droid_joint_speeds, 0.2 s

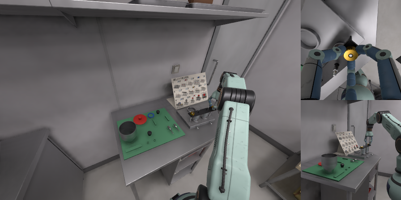R joints 60 52 46 7 78 118, 332 -574 137, 0 1 -100, -100 -2 0, 23, tips 0 -20 146, 18 10 146, -17 10 145. Torso joints 280. Base. Camera 48 167 665, 70 -39 -60, -49 -87 0

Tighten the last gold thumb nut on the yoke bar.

[0.00, 0.01, 0.00, 0.01, -0.01, 1.95, 0.94, 0.000, 0.000, 0.000, 0.000, 0.000, 0.000, 0.000, 0.000, 0.000, 0.000, 0.000, 0.000, 0.00]
